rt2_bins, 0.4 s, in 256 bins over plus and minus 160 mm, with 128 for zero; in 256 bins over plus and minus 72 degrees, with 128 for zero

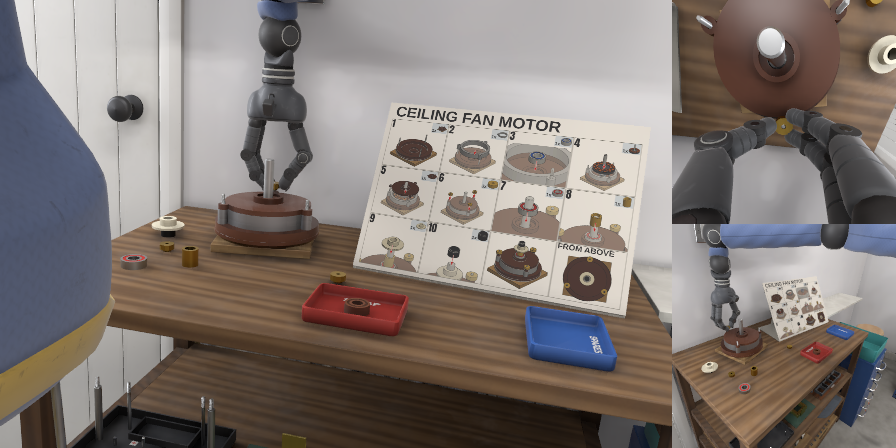R 936 16 103, 0 0 -100, -11 99 0, 11, tips 0 -21 176, 15 12 178, -15 12 179. Base. Camera -189 -428 350, 93 26 -26, 29 -96 7

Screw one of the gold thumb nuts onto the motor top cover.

0 128 128 128 129 128 55 255 128 128 128 128 128 128 128 128 128 128 128 128
